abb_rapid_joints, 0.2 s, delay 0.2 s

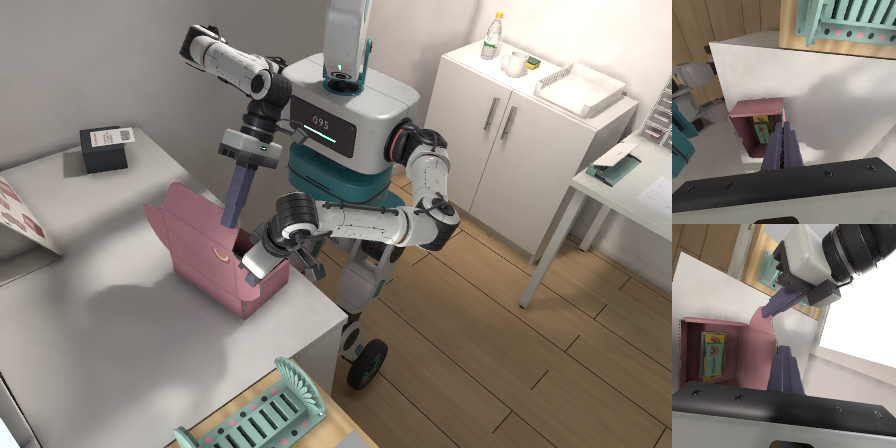R joints 124 0 -92 75 -89 80 -16, 542 95 281, 57 13 -81, 82 1 58, 0. L joints 99 35 -76 65 111 -99 -49, 552 170 184, -5 -41 -91, 99 6 -8, 2. Torso joints 319. Base. Camera 1056 666 973, -63 -40 -67, -61 79 10
T_ROB_R: MoveAbsJ [123.5,0.4,-91.8,75.3,-89.2,80.4,-15.9], vmax, fine, tool0;
T_ROB_R: g_MoveTo 0.0;
T_ROB_L: MoveAbsJ [98.6,34.7,-76.2,64.8,110.8,-98.9,-49.1], vmax, fine, tool0;
T_ROB_L: g_MoveTo 2.2;
Set_torso [318.6];
Set_base [0.0,0.0,0.0];

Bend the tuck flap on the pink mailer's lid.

T_ROB_R: MoveAbsJ [122.6,3.2,-93.2,87.9,-91.3,79.2,-5.8], vmax, fine, tool0;
T_ROB_L: MoveAbsJ [98.6,34.5,-76.2,63.8,111.0,-99.1,-48.8], vmax, fine, tool0;
T_ROB_L: g_MoveTo 0.2;
Set_base [0.1,0.0,0.0];
